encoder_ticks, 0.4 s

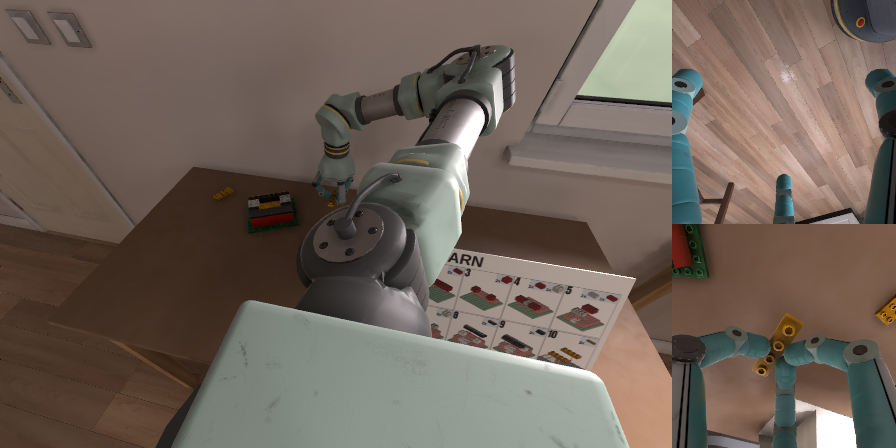R joints 70 116 -95 105 -109 77 -31, 158 -641 884, 0 0 -100, -100 4 0, 10, tips 0 -22 133, 7 5 133, -7 5 133. L joints 110 38 67 113 -70 -115 -27, 51 607 1086, 0 0 -100, 0 -100 0, 142, tips 0 82 147, 71 -41 147, -71 -41 147. Torso joints 369. Base. Head -78 47. Camera 39 -78 1403, 14 -66 -73, -98 -21 0
2841,3364,966,3237,813,2923,1691,10,0,-22,133,7,5,133,-7,5,133,3295,2486,2806,3334,1248,741,1737,142,0,82,147,71,-41,147,-71,-41,147,369,0,0,2048,1163,2585

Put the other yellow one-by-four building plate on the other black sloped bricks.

2864,3137,1042,3032,764,3043,2102,0,0,-14,129,0,0,127,1,0,126,3296,2487,2804,3333,1248,741,1737,142,0,82,147,71,-41,147,-71,-41,147,368,0,0,2048,1163,2585
